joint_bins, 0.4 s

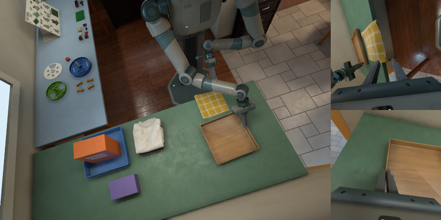R joints 33 -12 -50 67 -8 -73 48, 681 148 33, 57 5 -82, 10 -100 0, 6. L joints 15 28 -103 127 -43 -102 1, 299 71 31, 78 -4 -62, -62 3 -78, 44. Torso joints 834. Base. Camera 949 -268 1244, -40 -5 -91, 24 96 -16

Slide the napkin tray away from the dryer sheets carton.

128 128 128 129 128 128 128 41 128 128 128 128 128 128 128 88 128 128 128 128
